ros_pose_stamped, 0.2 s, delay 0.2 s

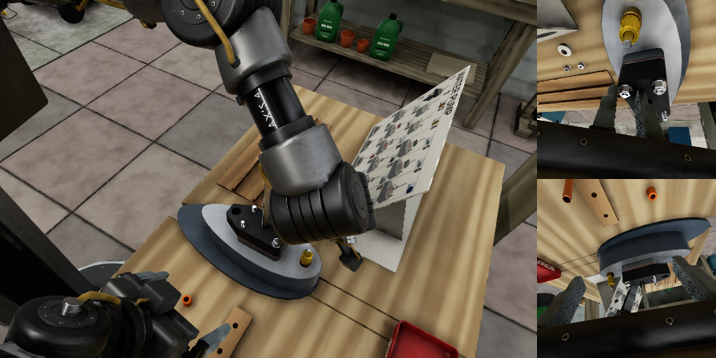R 468 -9 992, 17 56 -81, -96 29 0, 110. L 550 197 944, -36 30 -88, -65 -76 0, 22. Base. Camera 602 -128 1468, -18 61 -77, 94 34 5
right_pose: {position: {x: 0.4683, y: -0.0087, z: 0.9923}, orientation: {x: -0.565, y: 0.764, z: 0.185, w: 0.249}}
right_gripper: {position: 0.1099}
left_pose: {position: {x: 0.5503, y: 0.1965, z: 0.9441}, orientation: {x: -0.911, y: 0.334, z: 0.228, w: 0.083}}
left_gripper: {position: 0.0221}
base: {forward: 0.0000, left: 0.0000, turn_left: 0.000}

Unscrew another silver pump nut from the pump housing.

right_pose: {position: {x: 0.4687, y: -0.0084, z: 0.9921}, orientation: {x: -0.565, y: 0.765, z: 0.185, w: 0.249}}
left_pose: {position: {x: 0.5512, y: 0.1967, z: 0.9446}, orientation: {x: -0.911, y: 0.334, z: 0.228, w: 0.083}}
left_gripper: {position: 0.0001}
